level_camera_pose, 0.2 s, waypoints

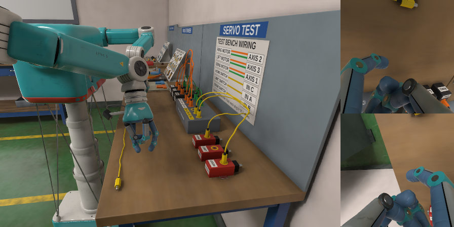R -76 297 451, 13 92 -37, 79 13 60, 0, tips 0 26 78, 25 0 123, 0 25 123, 15 0 92. L -160 294 1006, 0 93 37, -91 -15 38, 0, tips 0 -26 79, 25 0 123, 0 -25 123, 15 0 93. Base. Camera 1256, 0 39 92, 100 0 0
R481574363513592463579513560000t500500500i500500500m500500500r500500500 L460573502500593537409485538000t500500500i500500500m500500500r500500500 B500500500

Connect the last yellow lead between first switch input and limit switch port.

R475575363510587453574525562000t500498508r505500490 L453576505496588548412474540000t500502505i501500500m500499500r503500491
